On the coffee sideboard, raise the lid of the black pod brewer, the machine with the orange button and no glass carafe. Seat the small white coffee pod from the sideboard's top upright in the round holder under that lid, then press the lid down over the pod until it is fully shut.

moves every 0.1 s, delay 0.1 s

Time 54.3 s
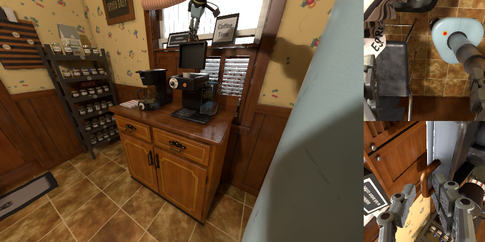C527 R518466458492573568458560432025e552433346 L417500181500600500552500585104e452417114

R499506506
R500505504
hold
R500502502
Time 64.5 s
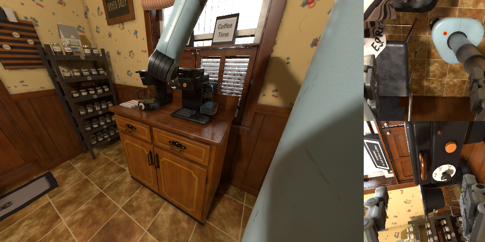C527 R495512398513515598492599486090e525433345 L417500181500600500552500585104e452417114

R502498483499501501510
R503499486499501501500
R502499488
R501499493
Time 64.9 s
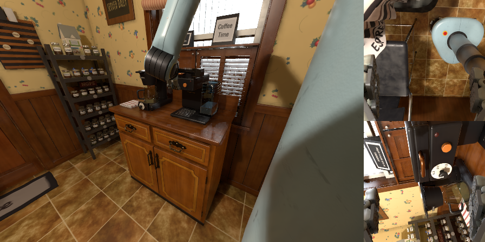C527 R495512392514516598491598485104e523431343 L417500181500600500552500585104e452417114

hold
hold
R501500500
hold
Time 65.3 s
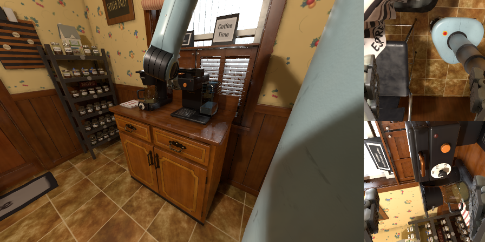C527 R496511390515516598491598485104e521430342 L417500181500600500552500585104e452417114

hold
hold
hold
hold
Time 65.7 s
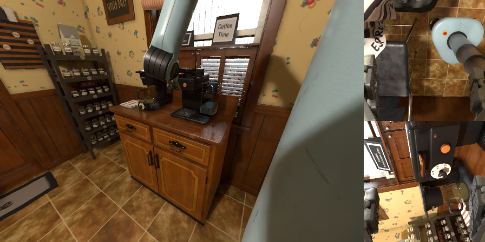C527 R496511390515516598491598485104e521431342 L417500181500600500552500585104e452417114

hold
hold
hold
